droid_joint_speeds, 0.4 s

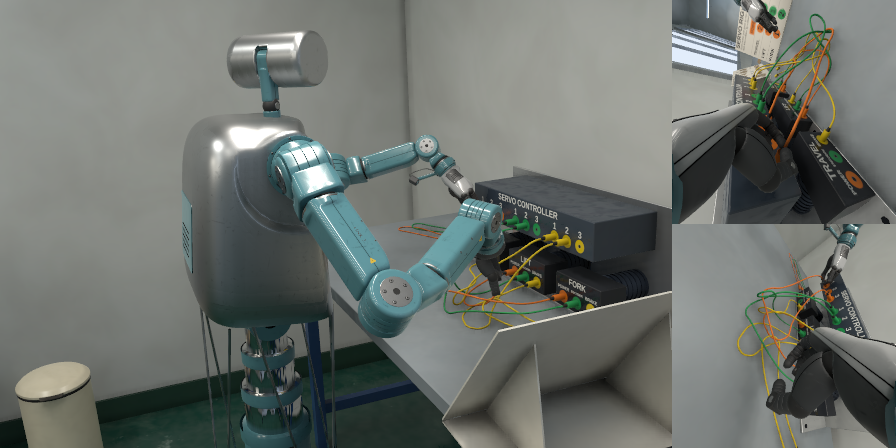R joints 18 46 -11 119 61 -73 -36, 452 -267 110, 23 -12 -97, 48 88 0, 12, tips 17 28 106, 17 66 108, 6 43 74. L joints 63 27 -43 71 75 -65 -77, 644 158 161, 50 0 -87, 0 100 0, 0, tips 19 -38 105, 19 -56 107, 7 -44 64. Torso joints 318. Base. Camera -268 -1443 653, 29 92 -26, 94 -32 -7

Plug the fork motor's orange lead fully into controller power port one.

[0.01, 0.00, 0.00, -0.01, 0.00, 0.00, 0.00, 0.88, 0.000, 0.000, 0.000, 0.000, 0.000, 0.000, 0.000, 0.000, 0.000, 0.02, -0.03, 0.00, -0.07, 0.01, 0.00, -0.04, 1.00, 0.000, -0.003, 0.000, 0.000, 0.000, 0.000, 0.000, 0.000, -0.002, 0.000, 0.000, 0.000, 0.000]
